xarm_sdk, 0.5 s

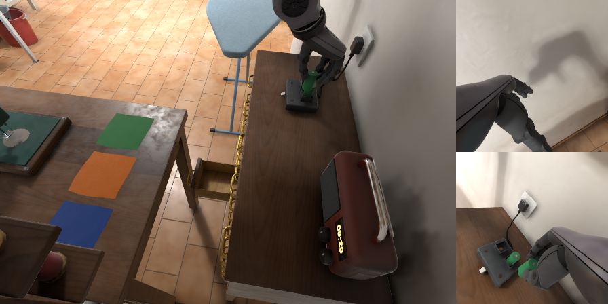R 470 -292 1042, 0 -1 -100, 92 39 0, 18, tips 15 30 124, 22 62 126, 5 64 125, -12 56 122, -30 58 109. L 487 386 1192, 0 0 -100, -100 0 0, 96, tips 15 12 123, 26 -105 124, 5 -106 125, -16 -106 122, -40 -102 103. Base. Camera 333 -812 1406, -7 57 -82, 99 15 2
right.set_servo_cartesian([470.5, -292.1, 1042.1, -179.9, 0.3, 113.1])
right.set_gripper_position(158)
right.move_thumb(15.1, 30.1, 123.8)
right.move_index(21.8, 62.0, 125.7)
right.move_middle(5.0, 63.8, 125.4)
right.move_ring(-11.6, 56.3, 121.9)
right.move_little(-30.3, 57.9, 109.5)
left.set_servo_cartesian([486.9, 385.9, 1191.6, -180.0, 0.1, -90.0])
left.set_gripper_position(850)
left.move_thumb(15.0, 12.0, 123.1)
left.move_index(25.9, -105.4, 124.4)
left.move_middle(5.0, -106.2, 125.3)
left.move_ring(-16.1, -106.3, 121.7)
left.move_little(-39.7, -102.0, 103.2)
base.move(0.0, 0.0, 0.0)

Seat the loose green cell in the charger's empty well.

right.set_servo_cartesian([489.5, -207.2, 1027.2, -180.0, -0.2, 115.1])
right.set_gripper_position(30)
right.move_thumb(17.1, 47.2, 118.7)
right.move_index(20.8, 51.5, 122.4)
right.move_middle(5.0, 56.2, 122.5)
right.move_ring(-11.7, 56.2, 121.9)
right.move_little(-30.5, 57.8, 109.5)
left.set_servo_cartesian([486.9, 386.1, 1191.7, -180.0, 0.0, -90.0])
base.move(-0.1, -0.1, 0.0)
